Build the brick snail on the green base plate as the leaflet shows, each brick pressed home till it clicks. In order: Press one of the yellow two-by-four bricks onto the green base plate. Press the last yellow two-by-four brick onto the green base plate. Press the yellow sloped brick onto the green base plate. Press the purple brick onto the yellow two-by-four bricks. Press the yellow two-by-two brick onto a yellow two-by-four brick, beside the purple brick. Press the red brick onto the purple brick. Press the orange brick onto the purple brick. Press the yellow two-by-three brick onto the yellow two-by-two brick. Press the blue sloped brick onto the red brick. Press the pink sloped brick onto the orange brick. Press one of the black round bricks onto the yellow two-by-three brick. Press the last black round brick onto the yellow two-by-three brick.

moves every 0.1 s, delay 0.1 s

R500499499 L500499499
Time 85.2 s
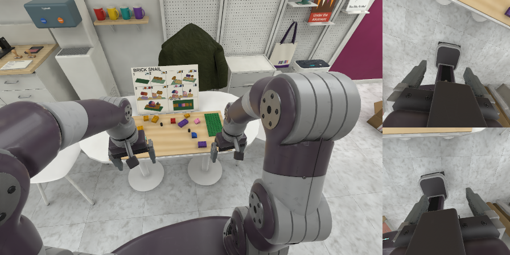C549 R533646339500600500597500525094e536539290 L455627320500600500597500525094e448536260

B503501499
B510505498
B519510497
B529514495
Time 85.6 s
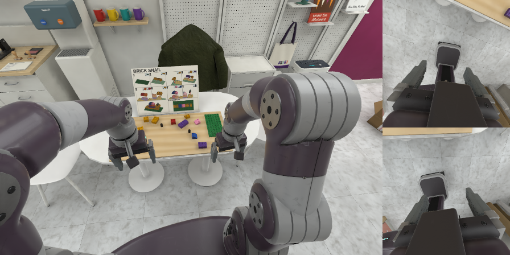C548 R533646339500600500597500525094e535539291 L455626321500600500597500525094e447536261

B538518493
B545522491
B551526490
B555527490
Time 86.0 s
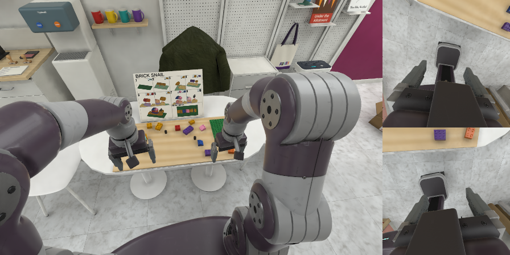C549 R533646339500600500597500525094e536539290 L455627320500600500597500525094e447536260

B558528489
B561530489
B560529489
B558528489
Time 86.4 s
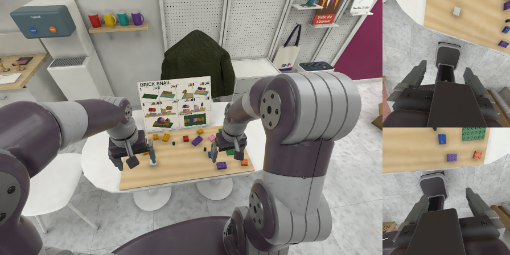C549 R533646339500600500597500525094e536539290 L455627320500600500597500525094e448536260

B553526490
B548524491
B542521492
B534517493
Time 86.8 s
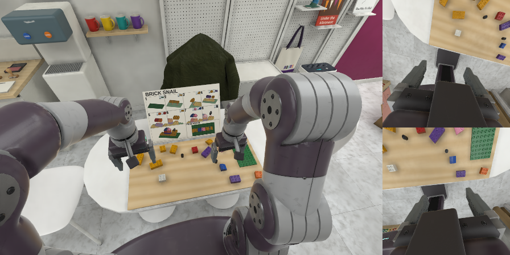C549 R534646338500600500597500525094e537539289 L456627320500600500597500525094e449536259

B525512495
B514507497
B506503499
hold
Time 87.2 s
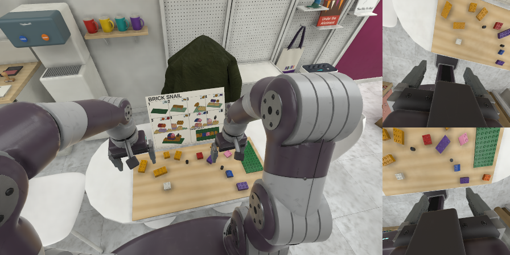C549 R534646338500600500597500525094e537539289 L456627320500600500597500525094e448536259

hold
hold
hold
L499500500
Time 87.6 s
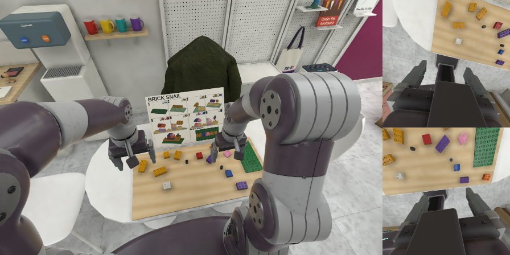C549 R533646339500600500597500525094e536539290 L455627320500600500597500525094e448536260

hold
hold
R492500500500499500460 L494499495
R482502502500497500460 L487500489500499500500
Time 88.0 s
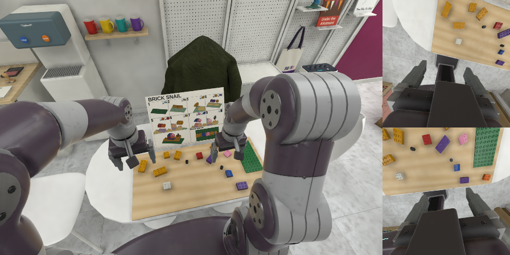C549 R532646339500600500597500526094e535539291 L454627320500600500597500525094e447536259

R468505504500488500460 L474499480500497500500
R456508507501478500483 L462500472500495500500
R446513509501470500500e489505509 L455508466500494500500e496494477
R440517511500464501500 L452517463500493501500
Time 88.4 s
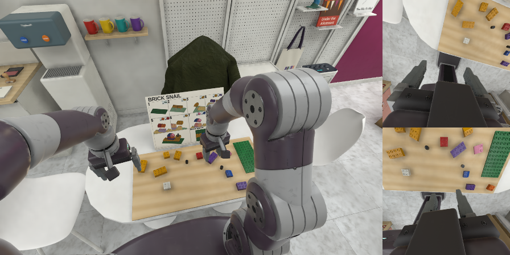C549 R514650342501600501585499553048e529543296 L440628309501600501595499531094e445535250

R439520510499461501500e466515528 L457525466499494501500e499500492
R440521509500461501500 L465531472499494501500e496503504
R441523510500461501500 L476533481499495502500e492504514
R442527511500461502500 L486531487499497502500e490504519
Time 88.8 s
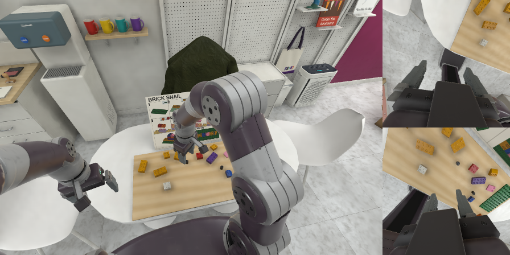C549 R488660347502600499542500591048e513551307 L425641297501600501592499540094e444536251

R447532510500461502500 L494524493500498501500e491504516
R451537508501461502500 L499516497500499501500e494503512
R459541506501463502500 L500507498e497501507
R469541504501467502500
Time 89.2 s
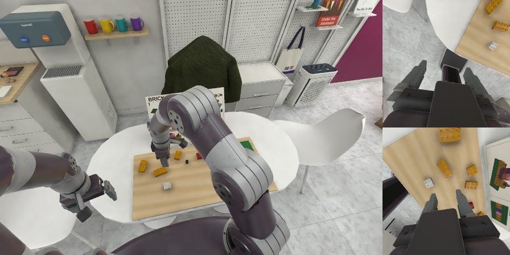C549 R467675350501600499487501599048e498566315 L423649296500600500591500541094e441537256

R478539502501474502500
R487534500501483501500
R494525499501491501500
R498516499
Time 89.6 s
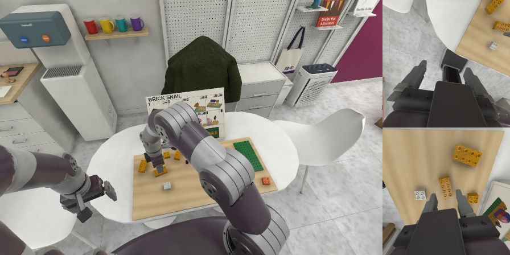C549 R461690351501600500460500591048e490579319 L423649295500600500591500541094e441537256

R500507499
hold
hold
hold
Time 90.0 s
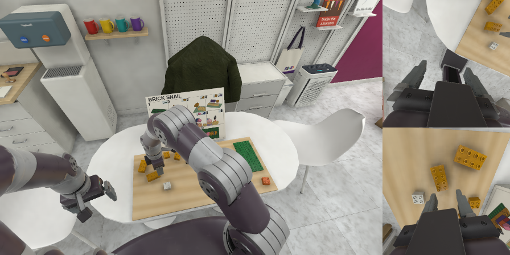C549 R460692351500600500459500591048e490580319 L423649296500600500591500541094e441537257

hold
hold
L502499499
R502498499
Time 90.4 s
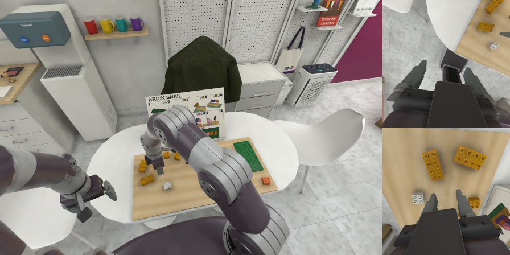C549 R460692351500600500459500591048e490580319 L423649295500600500591500541094e441537257

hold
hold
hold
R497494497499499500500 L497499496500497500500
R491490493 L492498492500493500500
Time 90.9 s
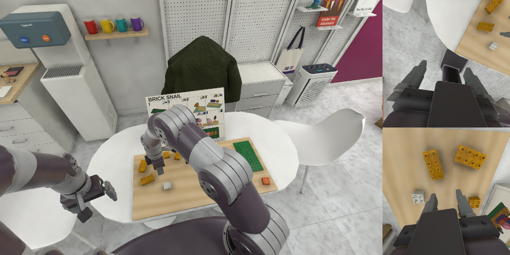C549 R460692350500600500459500591048e490579319 L423649295500600500591500542094e441537256

R481490485500499500500 L487498489500491500500
R473494479500498500500 L484498488500491500500
R474503480500497500500 L486499490500492501500
R480510484 L491499494500494501500
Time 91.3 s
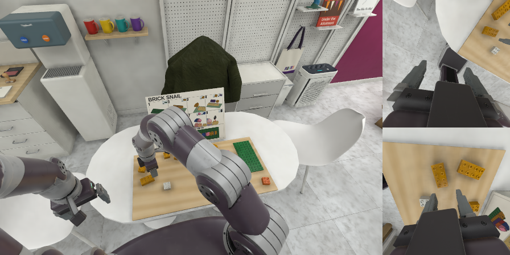C549 R451689344500600500457500590048e485580314 L417648291501600500585499553094e440536255

R489512490
R496510495500499501500
R500505498 L502499499
R501501498
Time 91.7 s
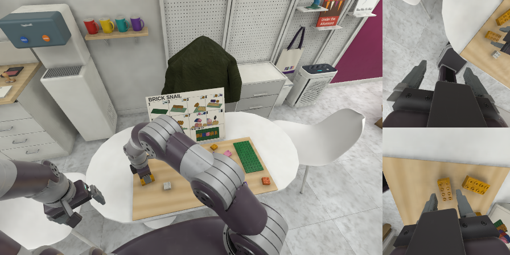C549 R447694340500600500455500589048e482583313 L415648290500600500583500556094e440536254

hold
hold
R500506500
R499513500
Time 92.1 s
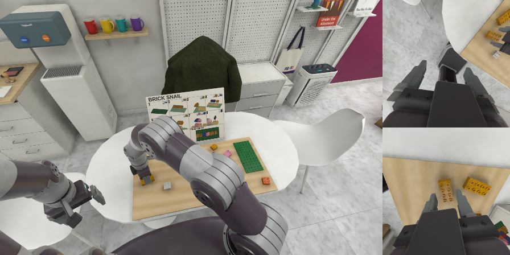C549 R446694340500600500455500589048e481584313 L415648290500600500583500556094e440536255

R499514499
R501511498500500500474
R501505499
R501501499
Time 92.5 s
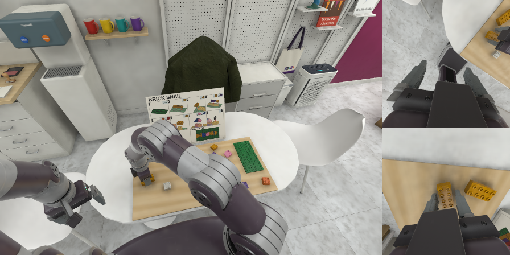C549 R446700340500600500455500589031e480588314 L415648290500600500583500556094e440536254

hold
R502500499
R505493500500501500500
R511485501500502500500
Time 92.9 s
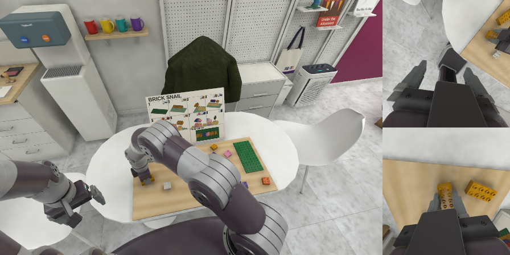C549 R447699340500600500455500589031e481587314 L415649290500600500583500556094e440536254

R522478505500506500500
R536476509500511500500
R549478511500518500500
R558481511500523499500
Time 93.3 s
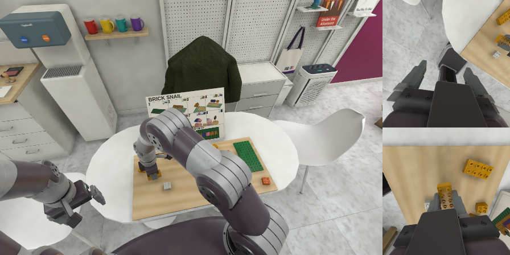C549 R461690344499600500471500596031e490575315 L415648290500600500583500556094e440536255

R561484511500525499500
R561486511500526499500
R561490512499526499500
R561494512499526499500
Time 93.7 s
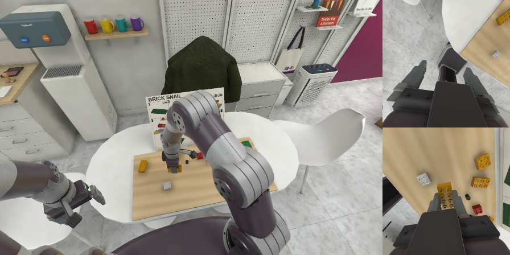C549 R486684349499600500508500600031e506567319 L415648290500600500583500556094e440536255

R562496513500527499500
R563496515500526499500
R562497514500526498500
R559498514500526498500
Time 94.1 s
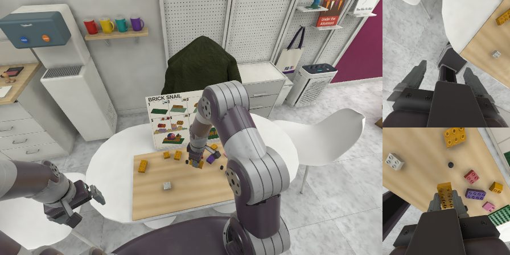C549 R513683355499600500546501589031e522564323 L415648290500600500583500556094e440536254

R558498514500526499500 L500499499
R559500514500526499500
R560503513500526498500
R560506512500526498500
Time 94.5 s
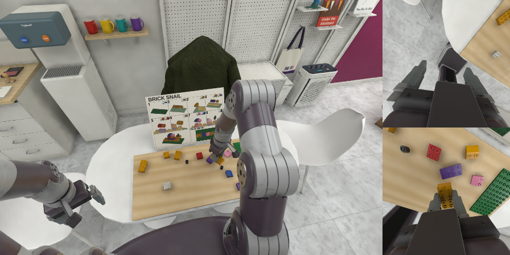C549 R538683361499600499576501565031e538565327 L415648290500600500583500556094e440536254

R561509512501526499500
R561511513501526499500
R557511511500523496500
R551511509499519494500
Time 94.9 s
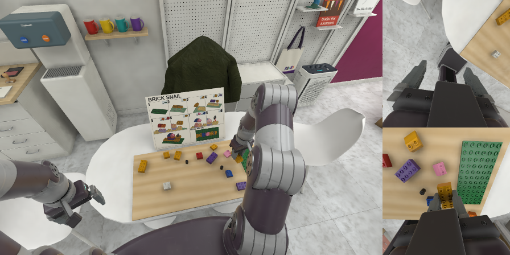C549 R563688366500600499595500532031e553572330 L415648290500600500583500556094e439536254

R539512508498512492500
R528513506497507491500
R516513503498504492500
R508511501499501494500
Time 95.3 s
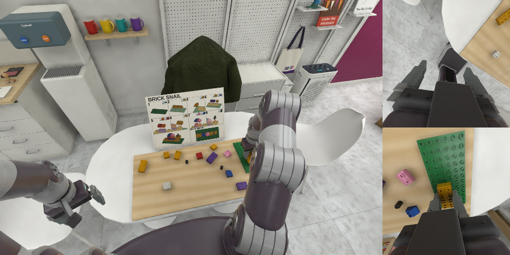C549 R576694369510599495598491520031e558579334 L415648290500600500583500556094e439536254

R503506500499500496500
hold
hold
hold
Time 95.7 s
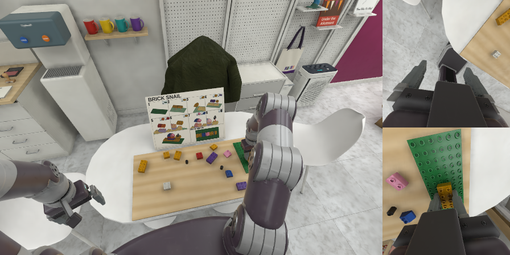C549 R576696369513599494597488520031e557581335 L415648290500600500583500556094e439536254

hold
R499499499
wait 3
R499500497
R500502495
